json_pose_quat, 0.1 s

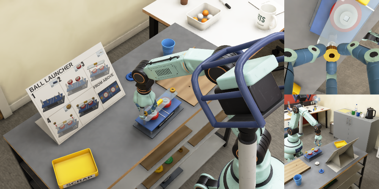R 427 -3 128, 0 0 -100, -97 25 1, 21, tips 0 -18 145, 16 9 145, -16 9 145. Base. Camera -67 864 1367, 34 -58 -75, -87 -49 -2
{"arm": {"position": [0.427, -0.003, 0.128], "rotation": [0.000, 0.612, -0.791, -0.003], "gripper": 0.021, "thumb": [0.000, -0.018, 0.145], "index": [0.016, 0.009, 0.145], "middle": [-0.016, 0.009, 0.145]}, "base": [0.000, 0.000, 0.000]}

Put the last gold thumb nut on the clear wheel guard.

{"arm": {"position": [0.427, -0.003, 0.126], "gripper": 0.006, "thumb": [0.000, -0.005, 0.138], "index": [0.000, 0.000, 0.136], "middle": [0.000, -0.002, 0.136]}}
